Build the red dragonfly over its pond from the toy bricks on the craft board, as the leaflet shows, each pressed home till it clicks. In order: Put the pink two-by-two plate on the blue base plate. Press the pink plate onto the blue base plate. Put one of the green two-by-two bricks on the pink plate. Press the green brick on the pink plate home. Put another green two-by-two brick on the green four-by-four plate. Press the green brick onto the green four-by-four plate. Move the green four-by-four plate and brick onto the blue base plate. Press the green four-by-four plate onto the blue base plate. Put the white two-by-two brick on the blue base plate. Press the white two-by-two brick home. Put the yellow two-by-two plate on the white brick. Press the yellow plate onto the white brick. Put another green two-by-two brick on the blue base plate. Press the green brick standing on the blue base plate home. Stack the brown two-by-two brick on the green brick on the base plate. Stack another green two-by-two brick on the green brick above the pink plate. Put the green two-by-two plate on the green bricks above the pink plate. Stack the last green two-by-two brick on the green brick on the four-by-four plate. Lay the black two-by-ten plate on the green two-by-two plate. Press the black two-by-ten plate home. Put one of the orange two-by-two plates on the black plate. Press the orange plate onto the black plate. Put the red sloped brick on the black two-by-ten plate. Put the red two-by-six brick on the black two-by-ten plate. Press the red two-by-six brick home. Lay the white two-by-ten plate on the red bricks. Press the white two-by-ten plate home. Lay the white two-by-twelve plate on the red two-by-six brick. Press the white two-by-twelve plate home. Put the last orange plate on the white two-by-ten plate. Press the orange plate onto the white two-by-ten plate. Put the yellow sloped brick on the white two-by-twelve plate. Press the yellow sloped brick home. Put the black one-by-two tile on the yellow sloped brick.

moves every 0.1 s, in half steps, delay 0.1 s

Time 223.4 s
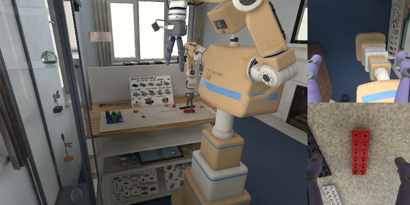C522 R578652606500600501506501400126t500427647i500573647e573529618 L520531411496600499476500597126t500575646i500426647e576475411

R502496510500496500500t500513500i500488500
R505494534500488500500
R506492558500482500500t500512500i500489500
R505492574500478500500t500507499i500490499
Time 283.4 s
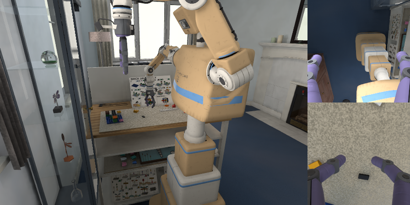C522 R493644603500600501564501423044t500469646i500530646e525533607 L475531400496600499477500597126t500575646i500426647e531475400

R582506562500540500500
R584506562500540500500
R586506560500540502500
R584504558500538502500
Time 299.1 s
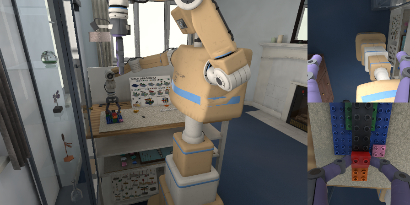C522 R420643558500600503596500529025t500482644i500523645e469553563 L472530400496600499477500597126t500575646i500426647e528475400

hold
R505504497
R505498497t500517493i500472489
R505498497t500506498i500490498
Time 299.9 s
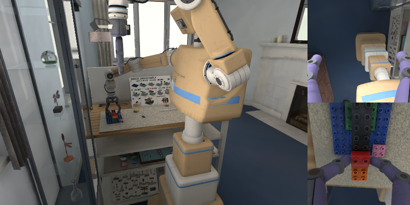C522 R420643558500600503596499529031t500479645i500526646e469553563 L472531400496600499477501597126t500575646i500426647e528475399

Rt500496500i500501500
Rt500495501
R506490499t500494501i500501501
R506470499i500502501
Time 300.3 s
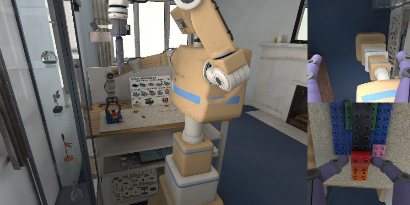C522 R420644558500600503596499529038t500474645i500528646e469553564 L472530400496600499477501597126t500575646i500426647e528475399

R510450500500502500500
R524448505500512500500t500498500e511466534
R542464514500524500500e522470548
R553480518500534500500e525478550
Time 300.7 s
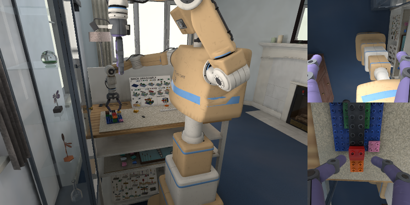C522 R423635559499600503597500524043t500470646i500529647e470548569 L472531400496600499477500597126t500575646i500426647e528475400

R553492518500538498500e525486540
R553502518498540498500e529494539
R550506516498540498500
R550508516500540500500
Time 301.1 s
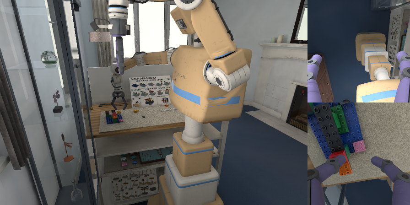C522 R433635564500600502600500496044t500469646i500529647e477544580 L472530400496600499477500597126t500575646i500426647e528475400

R550510516500538500500
R550510514498538500500
R550510514498538500500
R550508514500540500500
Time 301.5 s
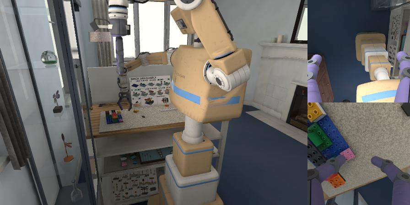C522 R443637567500600502595500469044t500469646i500529647e484546588 L472530400496600499477500597126t500575646i500426647e528475400

R548508516500540500500
R548510516500538500500
R550510516498538500500
R550510514498540500500
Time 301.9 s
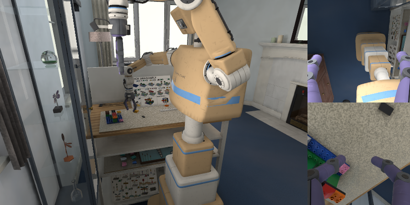C522 R453640571500600502582501443044t500469646i500529647e492546593 L472531400496600499477500597126t500575646i500426647e528475400

R550510514500540500500
R548510515500538500500
R548510516500538500500
R550510516500540500500
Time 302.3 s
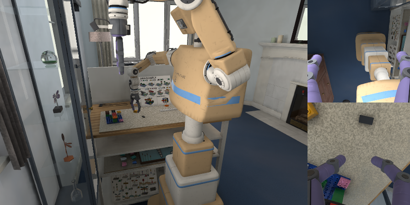C522 R464643575500600501563501422044t500469646i500529647e499546598 L472531400496600499477500597126t500575646i500426647e528475400

R550510516500540500500
R548510515498538500500
R548510515498538500500
R548510516500538502500
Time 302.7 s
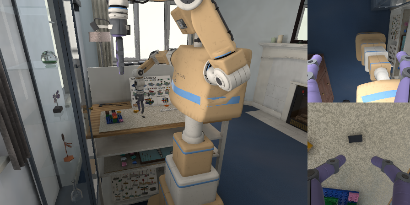C522 R474646578501600501539501408044t500469646i500529647e506544602 L472531400496600499477500597126t500575646i500426647e528475400

R548508515500538502500
R546508515500536500500
R541508512500532500500
R526504507500520500500
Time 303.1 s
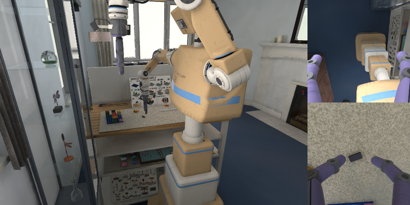C522 R483648582500600501513501401044t500469646i500529647e512542604 L472531400496600499477500597126t500575646i500426647e528475400

hold
hold
hold
hold
hold
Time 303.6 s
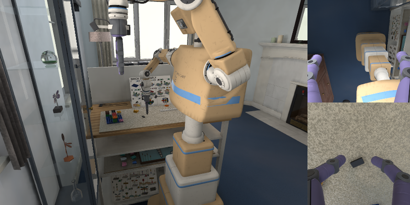C522 R486649582501600501507501400044t500469646i500529647e514541605 L472531400496600499477501597126t500575646i500426647e528475400

R500498498
hold
hold
R502496500
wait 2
B495500500
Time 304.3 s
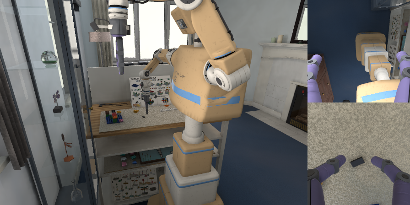C522 R485649582501600501507501400044t500469646i500529647e514541605 L472531400496600499477501597126t500575646i500426647e528475400

B486500500
B475500500
B465500500
B456500500
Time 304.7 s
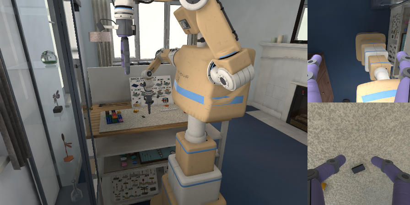C522 R492649584501600501507501400044t500469646i500529647e520541606 L479530401496600499477501597126t500575646i500426647e534475401

B448500500
B441500500
B435501500
B432501500
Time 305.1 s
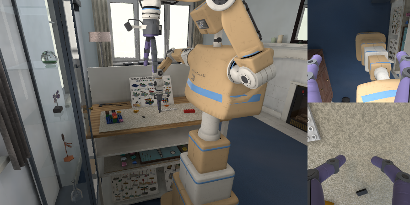C522 R514649589501600501507501400044t500469646i500529647e540541611 L501530407496600499477501597126t500575646i500426647e554475406

B429500500
B429500500
B431500500
B433500500
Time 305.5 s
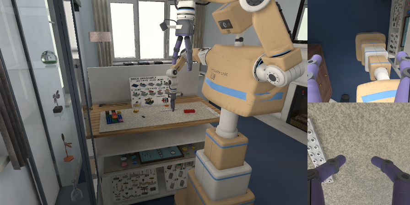C522 R543649596500600501507501400044t500469646i500529647e568541618 L530530413496600498477501597126t500575646i500426647e582475412

B437500500
B444501499
B451501499
B459500500
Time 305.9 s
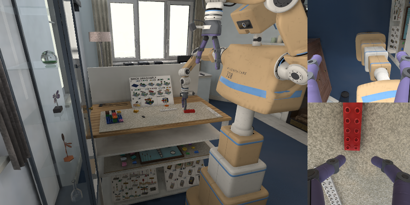C522 R568649602500600501507501400044t500469646i500529647e593541624 L554530419496600498477501597126t500575646i500426647e607476418

B468500500
B479500500
B491500500
hold
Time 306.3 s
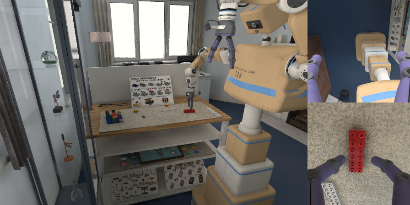C522 R579649605500600501507501400044t500469646i500529647e607541627 L566530422496600498477501597126t500575646i500426647e620476422

hold
hold
hold
hold
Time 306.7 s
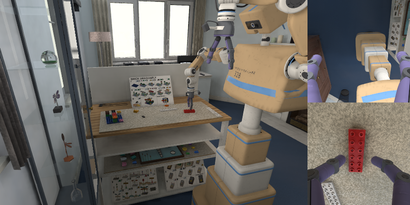C522 R578649604501600501507501400044t500469646i500529647e607541627 L565531422496600499477501597126t500575646i500426647e621476422

hold
hold
R498514502
R497532507500502502500
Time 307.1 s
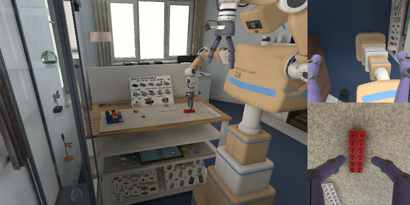C522 R579649604501600501507501400044t500469646i500529647e607541627 L565531422496600499477500597126t500575646i500426647e621475422

R499540506
R500532502
R502516500
hold
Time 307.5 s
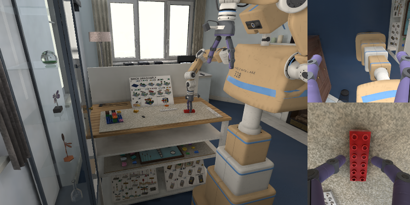C522 R578657606500600501506501400044t500469646i500529647e604545626 L565531422496600499477501597126t500575646i500426647e621475422

R504498499
Rt500505500i500494500
Rt500511500i500488500
R502496500t500511500i500488500
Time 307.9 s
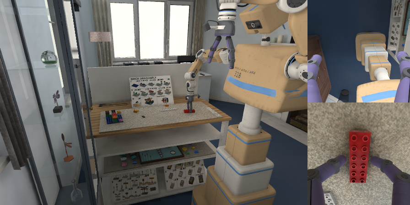C522 R578657606500600501506501400038t500472646i500527647e604545625 L565531422496600499477500597126t500575646i500426647e621475422

Rt500511500i500488500
Rt500503499i500493498
Rt500512495i500479491
Rt500521490i500467483
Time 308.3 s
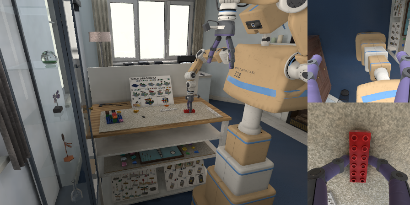C522 R578657606500600501506501400027t500477647i500521648e604545625 L565531422496600499477500597126t500575646i500426647e621475422

Rt500524489i500466482
R502494500t500526488i500465481
R498480498500502500500
R491464498500508500500t500525489
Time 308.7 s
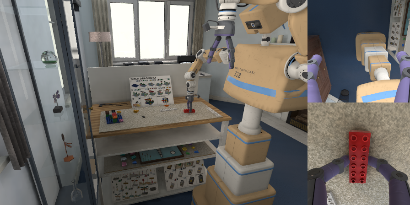C522 R578657606500600501506501400025t500479646i500520646e604545625 L565531422496600499477501597126t500575646i500426647e621475422

R476458495500518500500
R462464494500530500500
R452472494500536500500
R450476494500538500500
